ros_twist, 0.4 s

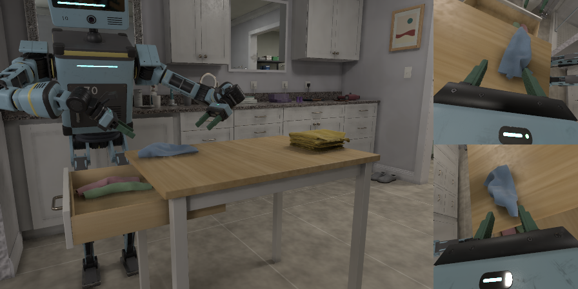R 503 62 864, -2 79 -61, 98 -10 -16, 52. L 527 359 874, 10 -80 -59, -99 -16 5, 74. Base. Camera 1630 -150 1017, -87 45 -18, 46 89 -1

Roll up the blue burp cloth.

right_twist: {linear: {x: 0.005, y: -0.015, z: -0.025}, angular: {x: -0.16, y: -0.36, z: 0.24}}
right_gripper: {position: 0.052}
left_twist: {linear: {x: -0.041, y: 0.019, z: -0.036}, angular: {x: 0.23, y: -0.07, z: -0.38}}
left_gripper: {position: 0.079}
cmd_vel: {linear: {x: 0.000, y: 0.000}, angular: {z: 0.000}}
